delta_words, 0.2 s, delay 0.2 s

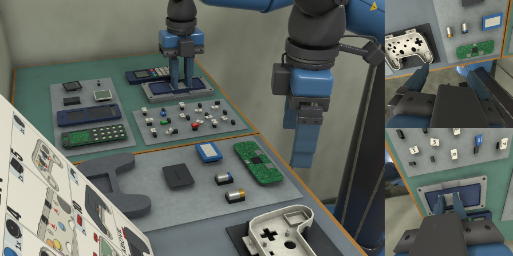R -21 423 922, 0 100 0, -95 0 -31, 23. L 160 337 533, 0 100 0, 8 0 100, 94. Camera 448, 1 51 86, 100 -1 0

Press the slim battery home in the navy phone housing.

R left 1 down 1 tipaway 0 close 8 L left 1 tipaway 0
